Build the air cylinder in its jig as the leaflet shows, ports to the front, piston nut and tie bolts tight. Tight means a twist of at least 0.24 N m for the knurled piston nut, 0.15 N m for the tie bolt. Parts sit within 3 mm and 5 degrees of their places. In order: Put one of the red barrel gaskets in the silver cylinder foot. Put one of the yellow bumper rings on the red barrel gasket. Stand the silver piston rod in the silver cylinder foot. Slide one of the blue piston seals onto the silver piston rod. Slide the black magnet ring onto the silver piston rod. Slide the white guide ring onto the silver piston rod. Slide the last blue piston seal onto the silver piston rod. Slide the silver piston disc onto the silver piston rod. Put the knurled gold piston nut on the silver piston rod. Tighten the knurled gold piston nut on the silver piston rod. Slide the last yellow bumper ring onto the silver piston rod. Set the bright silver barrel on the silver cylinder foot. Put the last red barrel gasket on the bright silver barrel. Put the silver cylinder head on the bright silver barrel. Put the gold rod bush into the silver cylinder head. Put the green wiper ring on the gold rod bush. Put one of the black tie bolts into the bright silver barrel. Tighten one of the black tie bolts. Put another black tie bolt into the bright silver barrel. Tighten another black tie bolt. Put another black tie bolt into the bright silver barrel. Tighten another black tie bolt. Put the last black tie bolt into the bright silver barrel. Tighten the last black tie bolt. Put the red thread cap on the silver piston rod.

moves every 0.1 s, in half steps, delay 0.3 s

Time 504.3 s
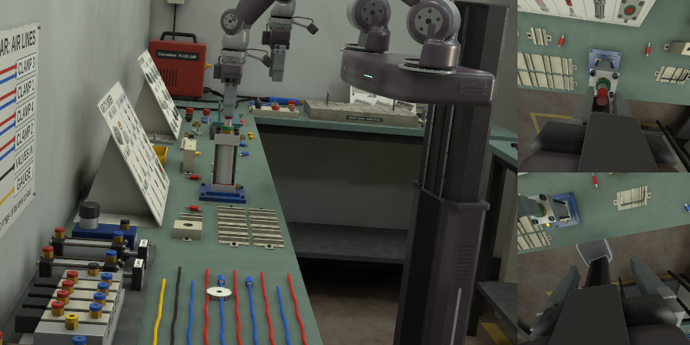C513 R515564800500600500493500600094e549446802 L486585762500600500501500600037e535482741

hold
L501470498
L502442494500502500513
L505448467500504500500
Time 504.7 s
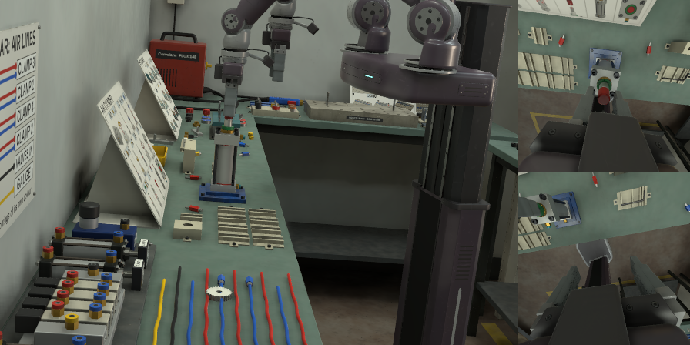C513 R515564800500600500493500600094e549446802 L487585761500600500501500600037e535482740

L507472440500508500528
L508500423501508498500
L510522417501508498521
L508532416500510500500
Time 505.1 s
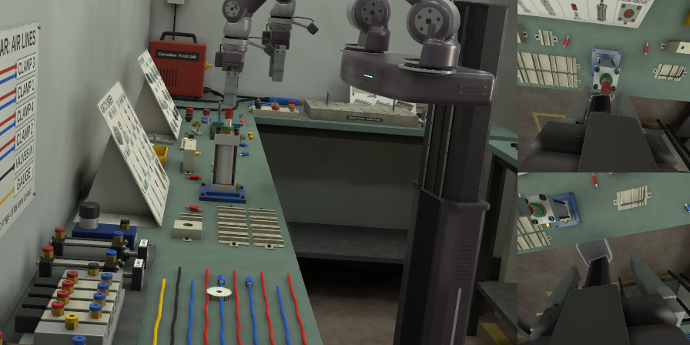C513 R515564800500600500493500600094e549446802 L487576756500600500503500600064e537474736

L506532420499510502500
L506522430499506502500
L506510444498504499500
L505502467498504499500
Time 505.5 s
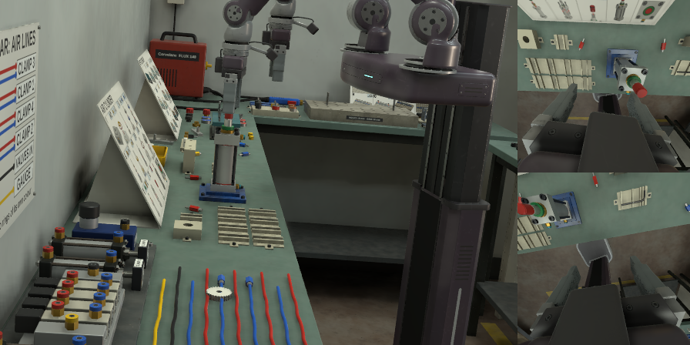C513 R515564800500600500493500600094e549446802 L488580741500600501510499600094e536474728

hold
hold
hold
hold
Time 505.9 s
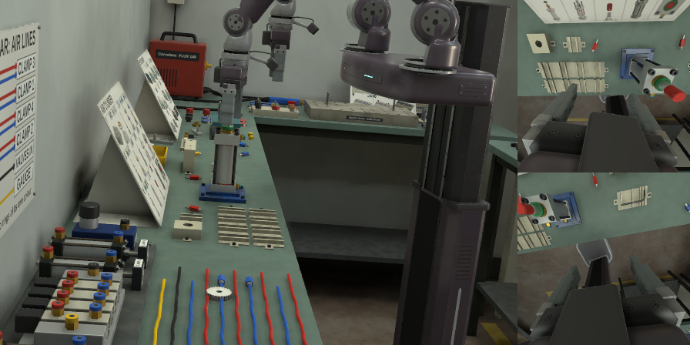C513 R515564800500600500493500600094e549446802 L489584729500600501514499599094e535475722

hold
hold
hold
hold
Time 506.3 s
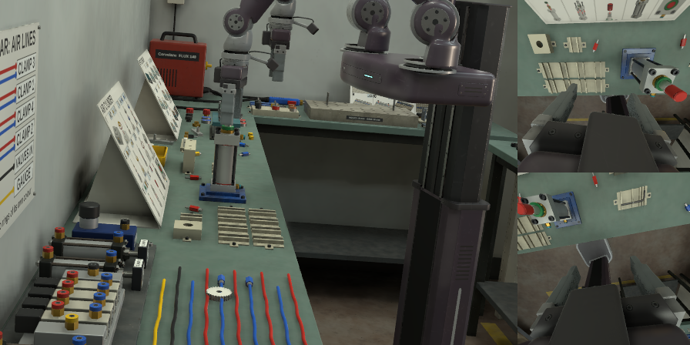C513 R515564800500600500493500600094e549446802 L489584729500600500514500599094e535475722

hold
hold
hold
hold
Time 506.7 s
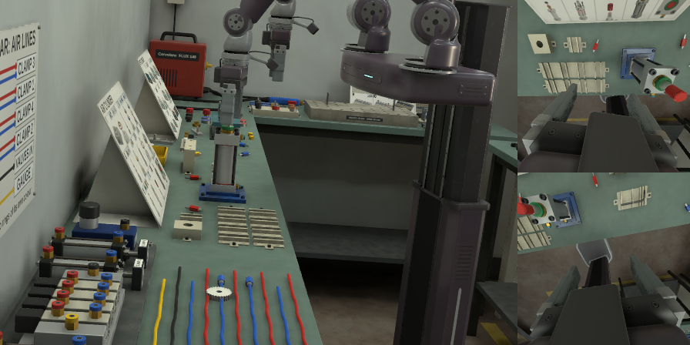C513 R515564800500600500493500600094e549446802 L489584729500600500514500599094e535475722

hold
hold
hold
hold
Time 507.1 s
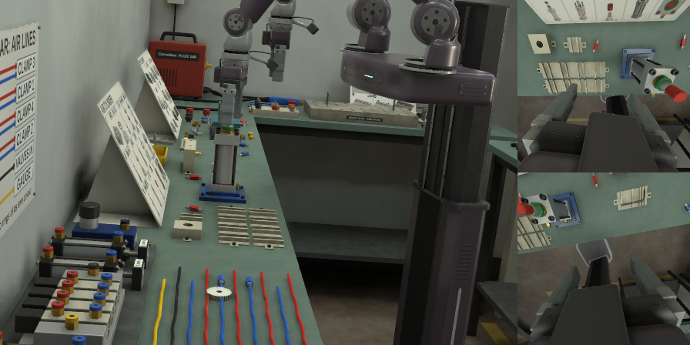C513 R515564800500600500493500600094e549446802 L489584729500600500514500599094e535475722

done
